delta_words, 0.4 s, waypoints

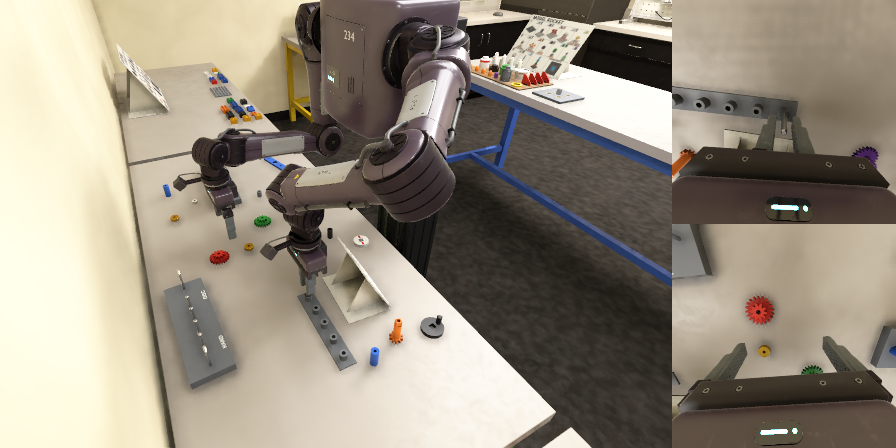R -300 617 828, 0 100 0, -50 0 87, 110. L -64 645 622, 0 100 0, -49 0 87, 22. Base. Camera 699, 0 60 80, 100 0 0

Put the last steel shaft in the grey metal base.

R right 0 L left 1 down 1 close 22 B500500500
